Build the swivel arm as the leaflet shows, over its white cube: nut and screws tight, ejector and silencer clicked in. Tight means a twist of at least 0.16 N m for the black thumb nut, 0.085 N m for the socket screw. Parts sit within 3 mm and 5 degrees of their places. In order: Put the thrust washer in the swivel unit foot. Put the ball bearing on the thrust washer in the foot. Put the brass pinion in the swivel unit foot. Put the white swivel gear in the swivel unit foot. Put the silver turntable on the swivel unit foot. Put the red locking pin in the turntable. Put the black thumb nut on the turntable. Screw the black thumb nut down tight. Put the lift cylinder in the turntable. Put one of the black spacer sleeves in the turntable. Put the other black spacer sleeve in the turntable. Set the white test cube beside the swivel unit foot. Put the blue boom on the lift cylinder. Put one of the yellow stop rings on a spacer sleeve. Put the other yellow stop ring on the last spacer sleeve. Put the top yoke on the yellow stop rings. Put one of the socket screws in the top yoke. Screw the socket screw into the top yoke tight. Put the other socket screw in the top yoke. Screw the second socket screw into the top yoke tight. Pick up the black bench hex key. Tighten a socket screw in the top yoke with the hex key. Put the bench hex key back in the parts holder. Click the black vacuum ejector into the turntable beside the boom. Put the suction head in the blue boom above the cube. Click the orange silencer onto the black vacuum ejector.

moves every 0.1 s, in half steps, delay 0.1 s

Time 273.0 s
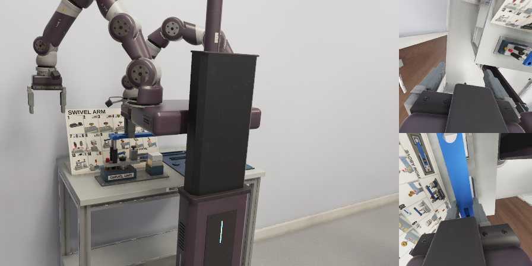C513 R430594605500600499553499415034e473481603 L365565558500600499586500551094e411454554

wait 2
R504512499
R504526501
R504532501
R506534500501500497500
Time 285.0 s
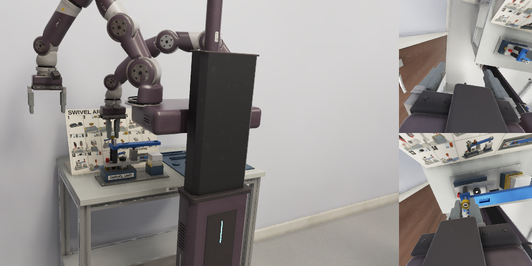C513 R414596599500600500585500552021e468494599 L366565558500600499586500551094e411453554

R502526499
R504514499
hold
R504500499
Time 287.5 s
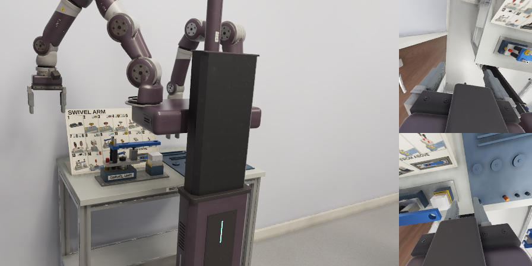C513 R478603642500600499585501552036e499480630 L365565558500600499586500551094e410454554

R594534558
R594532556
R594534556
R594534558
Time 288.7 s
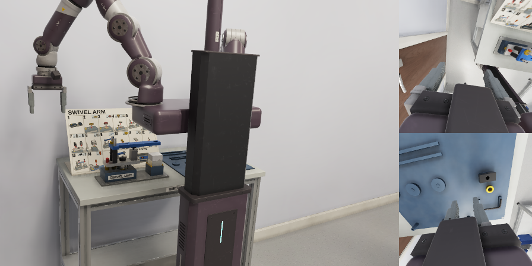C513 R534625679499600499585501552036e535501658 L366565558500600499586500551094e410454554

R564538537
R537528521
R513516508
hold
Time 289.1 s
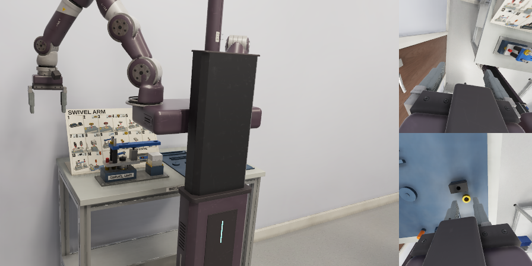C513 R547633688499600499585501552036e545511662 L366564558500600499586500551094e410454554

hold
hold
hold
R502500499
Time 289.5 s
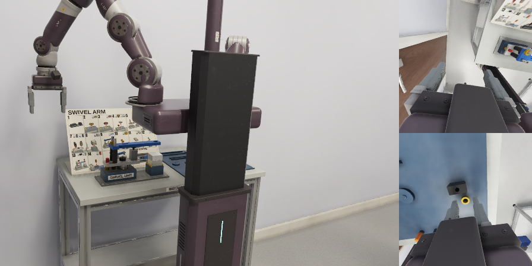C513 R547633688500600500585500552036e544511662 L366565558500600499586500551094e410454554

hold
R501504497
R501514496
R501522497501502502500
R502524499
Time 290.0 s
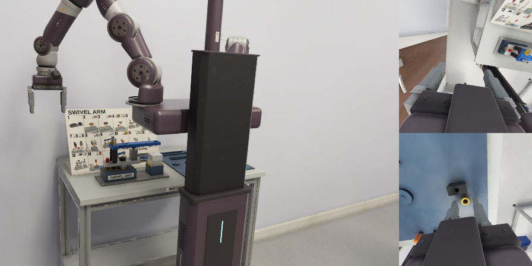C513 R547635688500600500585500552036e544513662 L366565558500600499586500551094e410454554

R501520497500500500500
hold
hold
hold
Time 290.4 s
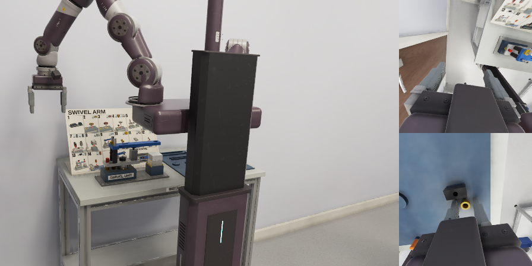C513 R547639688500600500586500552036e545517663 L366564558500600499586500551094e410454554

R499498498500500500481
hold
R502500499
hold
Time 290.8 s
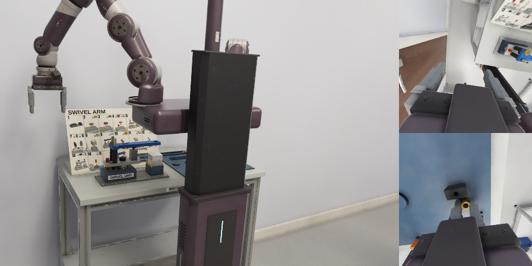C513 R547639688500600500586500552021e545517663 L366565558500600499586500551094e410454554

R502500499500500500495
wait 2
R501484497
R496468495
R471458478
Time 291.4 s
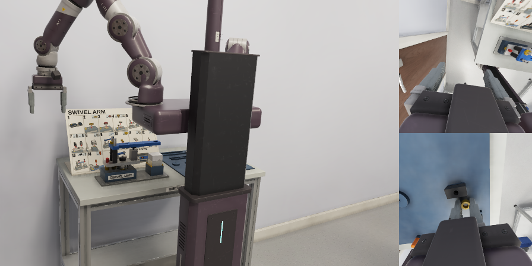C513 R547637688500600500586500552021e545515663 L366565558500600499586500551094e410454554

R445458458500500500500
R426458445
R417460438
R414462435
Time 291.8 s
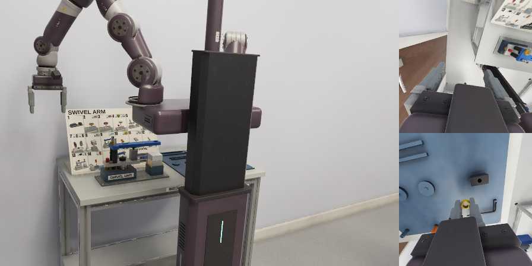C513 R532627677501600501586499552021e533502658 L366565558500600499586501551094e410454554

R414462435e434458457
R415462436e434460455 Le500500500
R415462436
R414462435
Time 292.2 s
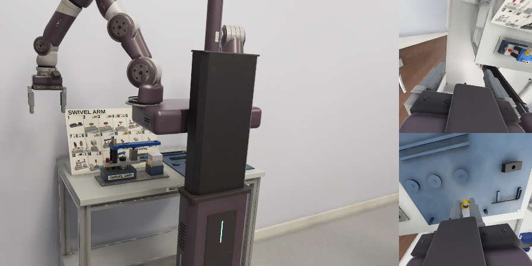C513 R516619665501600501586499552021e522495651 L366565558500600499586501551094e410454554

R414462435
R412462435
R412462435
R414462435
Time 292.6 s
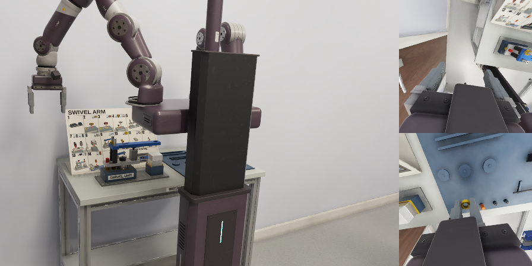C513 R497611651501600501586499552021e508487640 L366565558500600499586500551094e410454554

R414464435
R414462435
R414462435
R414464435496498501500
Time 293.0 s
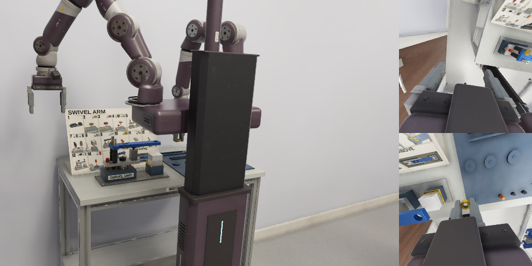C513 R478603637501600501586499552021e497480626 L365565558500600499586500551094e410454554

R412468435
R410470436
R409474434
R409476434499500503500
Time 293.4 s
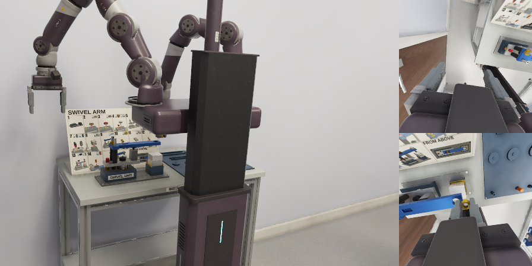C513 R457596620501600501585499552021e488477612 L365565558500600499586500551094e410454554

R409478434
R409478432
R409478432
R409478434
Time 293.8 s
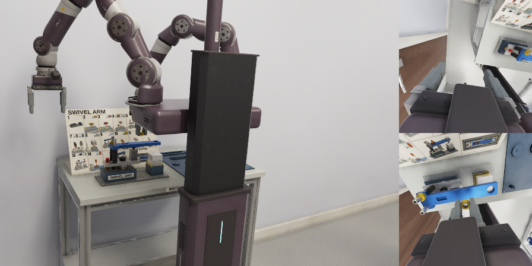C513 R440592608501600501585499552021e482478605 L365565558500600499586500551094e410454554

R411480433
R420492441
R435502453
R463510473
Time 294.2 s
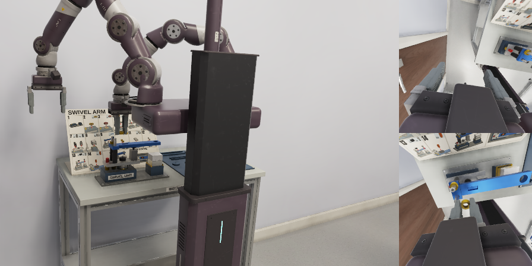C513 R420589593501600501585499552021e472486596 L365565558500600499586500551094e411453554

R488514489
hold
R503502501
hold
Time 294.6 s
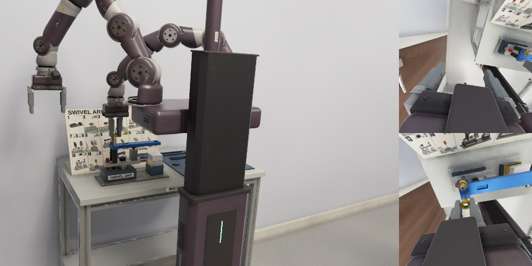C513 R418591592500600500585500553021e470488595 L366565558500600499586500551094e411453554

hold
hold
hold
R504504499
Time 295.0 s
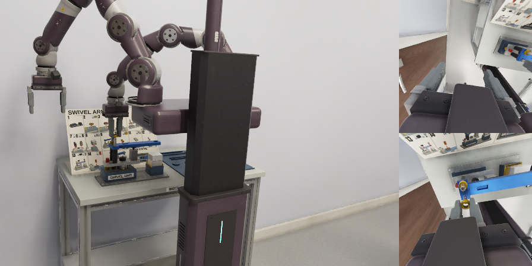C513 R418592592500600500585500553021e470488596 L365565558500600499586500551094e411453554

R502508499
R502510499
R502510499
hold
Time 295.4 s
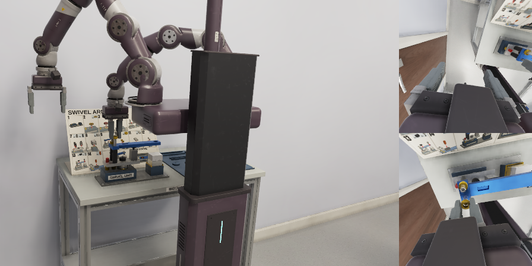C513 R418594592500600500585500553021e470489595 L366565558500600499586500551094e411453554

hold
hold
R504514499
R504528499
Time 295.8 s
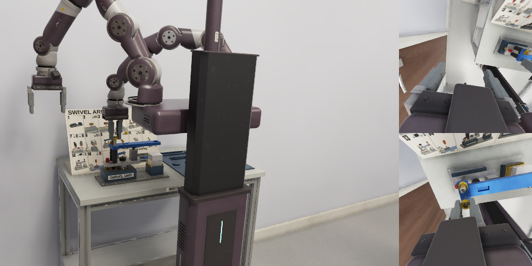C513 R418594592500600500585500553021e470490595 L366565558500600499586500551094e411453554

R502532499
R502528499
R502516499
hold
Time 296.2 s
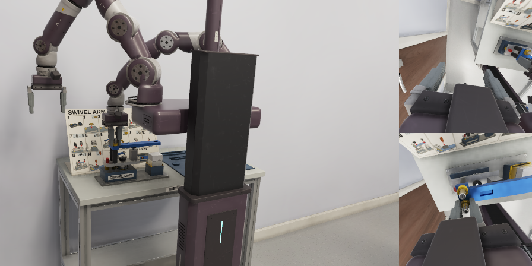C513 R418601592500600500585500553021e468494595 L365565558500600499586500551094e411453554

hold
R502500499498500501514
R502500499500500500509
R503500501500500500500
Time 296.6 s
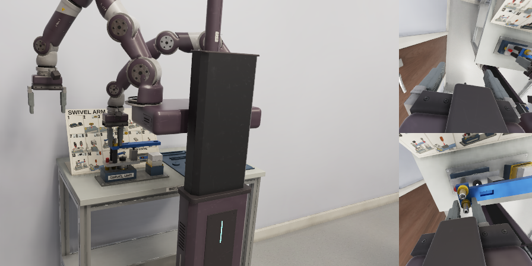C513 R418601592500600499585500553035e467495595 L366565558500600499586500551094e410453554

hold
R502478499
R502442499
R515434518500492500500
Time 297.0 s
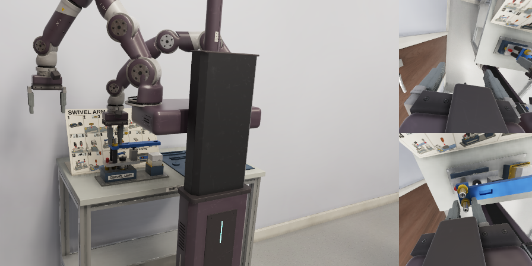C513 R418596592500600500585500553030e469491596 L365565558500600499586500551094e411453554

R539458550500480500500
R556486576502472499512
R560504587502470499500
R558516588500468500500e525496548 Le497502497
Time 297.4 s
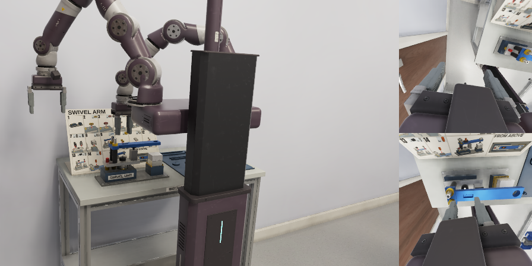C513 R428591606500600500574500567042e475483604 L366565558500600499586500551094e411453554

R558524588500468500500e523504549
R560526587502468499500
R562528587502468499500
R562528587502470499500
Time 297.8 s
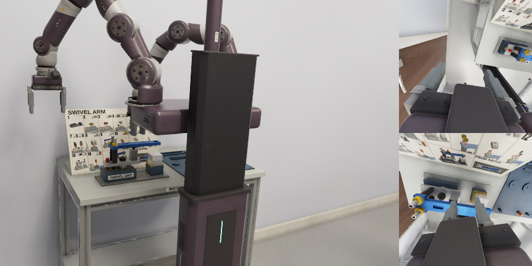C513 R440597625499600499556501583042e480484615 L365565558500600499586500551094e410454554

R562528587502468499500
R562528587502468499500
R560528587502468499500
R560528587504468499500
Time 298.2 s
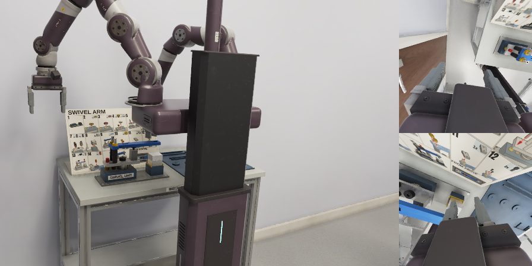C513 R450602642499600499537501593042e484486624 L366565558500600499586500551094e410454554

R560528587504470499500
R561530585502470499500
R562532587502468499500
R560534587502468499500
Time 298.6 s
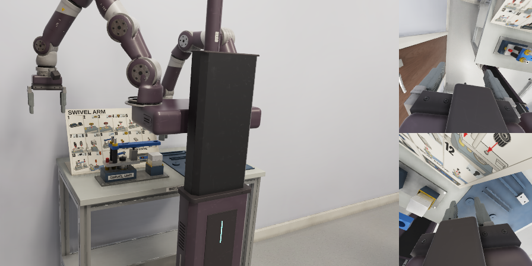C513 R464610663500600499512501599042e490493640 L365565558500600499586500551094e410454554

R560534587502468499500
R559534585504470499500
R559534585504470499500
R559534585502468499500
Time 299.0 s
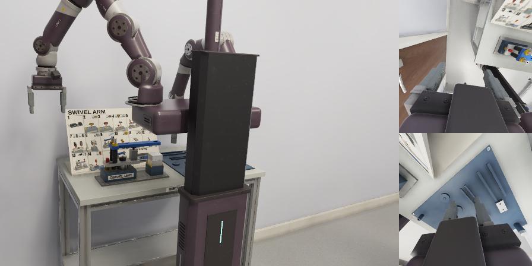C513 R474617680500600499491501600042e496499650 L366565558500600499586500551094e410454554

R559534585502468499500
R559536585502470499500
R559536585503470501500
R555538578503472501500
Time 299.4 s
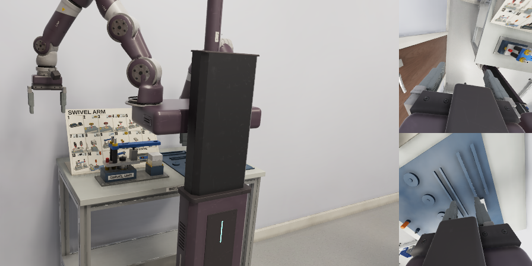C513 R486625699500600499468501595042e504510661 L366565558500600499586500551094e410454554

R546540567502476499500
R532536544502482499500
R515522520
R506510504
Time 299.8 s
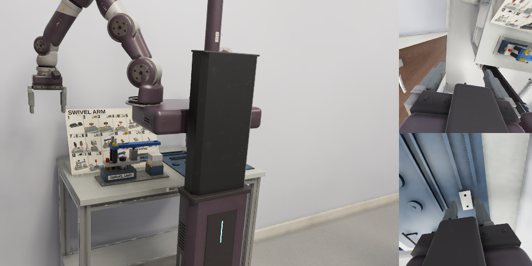C513 R494633711500600498454501589042e510523668 L366564558500600499586500551094e410454554

hold
hold
hold
hold
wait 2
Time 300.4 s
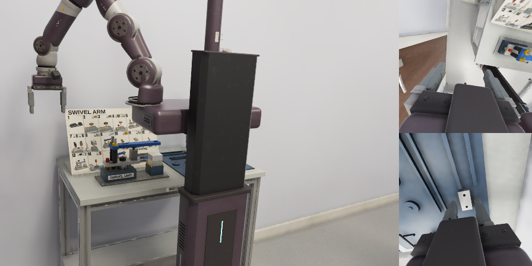C513 R494633711500600499454500589042e511524668 L366565558500600499586500551094e410454554

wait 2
R499510498
R501520497
R502522499
R502520499
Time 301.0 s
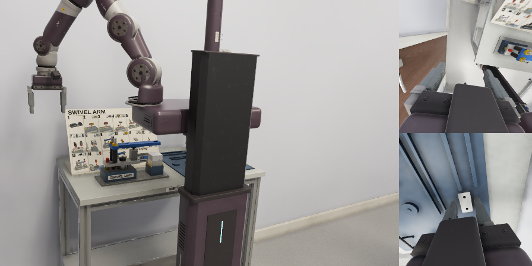C513 R494636711500600499454501589042e510528668 L366565558500600499586500551094e410454554

R501512497
hold
R502498499
R502500499502500499481
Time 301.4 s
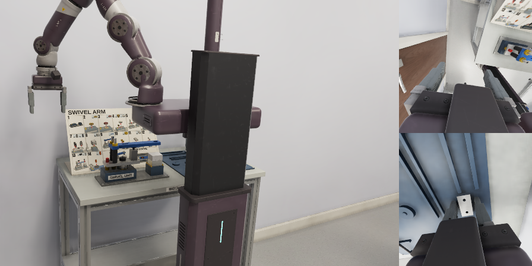C513 R494639711500600499454500589042e510529668 L366565558500600499586500551094e410454554

hold
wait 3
R502498499500500500495
hold
hold
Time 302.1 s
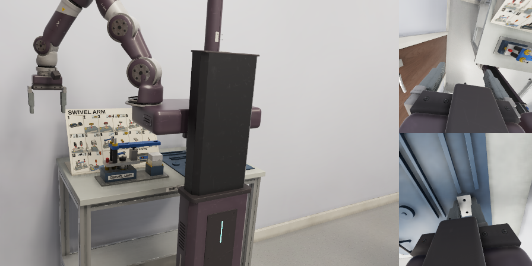C513 R494639711500600500454500589028e510529668 L366565558500600499586500551094e410454554

R501482497
R500466494501502502500
R485452474500510500500
R468446450498518501500
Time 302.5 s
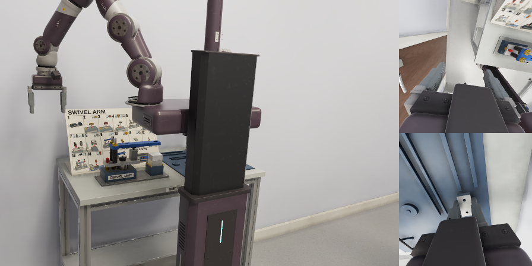C513 R493634710500600501455499590028e510525668 L366565558500600499586500551094e410454554

R454442433498524501500
R449442425498528501500
R447444421497528499500
R447442419497528499500
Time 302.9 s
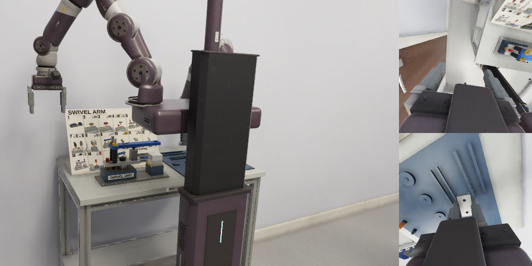C513 R483622696500600501473499596028e504510661 L366565558500600499586500551094e410454554

R447442421498528501500e469444447
R447444421496528501500e477450445
R447444421496528501500e473450446 Le500498500
R447444421498530501500
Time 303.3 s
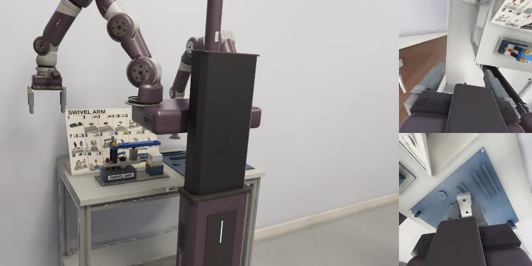C513 R470608676500600501497499600028e496493646 L366565558500600499586500551094e410453554

R447450419498530501500
R443458416496530499500
R442468412496532499500
R442474412498532501500
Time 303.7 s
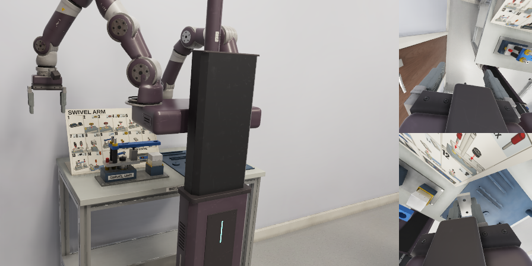C513 R460600661501600500517499599028e491486637 L365565558500600499586500551094e410454554

R440478411499532503500
R439480409498534501500
R439482409498534501500
R439482409498534501500
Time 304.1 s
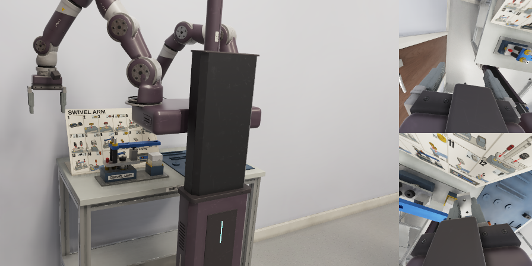C513 R445595639501600501544499590028e484483622 L365565558500600499586500551094e410453554

R439482409499534503500
R439482409499532503500
R439482409499532503500
R441480408498534501500
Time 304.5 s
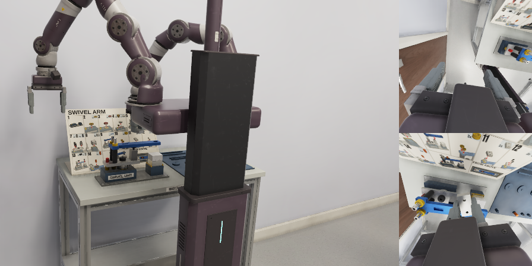C513 R433592622500600501563499578028e479482613 L365565558500600499586500551094e410453554

R439480409498534501500
R440484411499532503500
R447494421497528503500
R459504436496524501500
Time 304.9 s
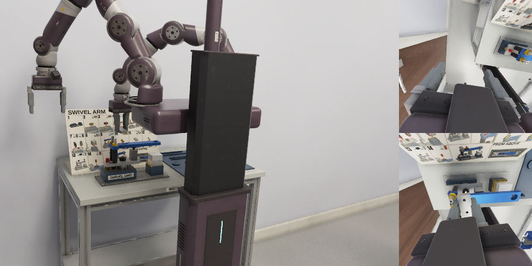C513 R420589602500600501580499560028e473485602 L365565558500600499586500551094e410453554

R476512462498514501500
R493514486
R501508497
hold
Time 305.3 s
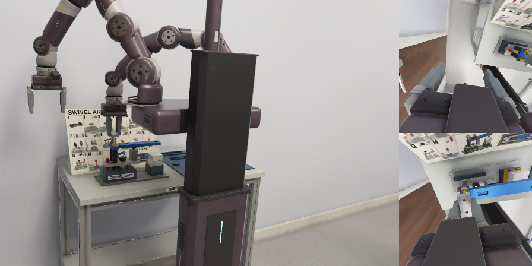C513 R416592596500600500585500553028e469490598 L365565558500600499586500551094e411453554

hold
hold
R502504499
R504510499
R504512501
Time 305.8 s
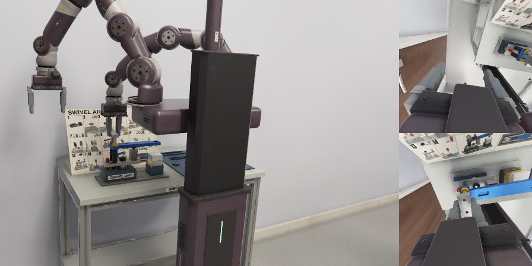C513 R416592596500600499585500553028e469490598 L365565558500600499586500551094e410453554

R504510501
hold
hold
R502502499500502500514
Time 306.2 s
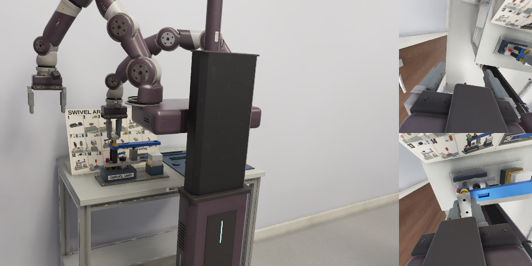C513 R416594596500600499585500553028e469491598 L366565558500600499586500551094e410453554

R502502499500502500508
hold
hold
R504494499
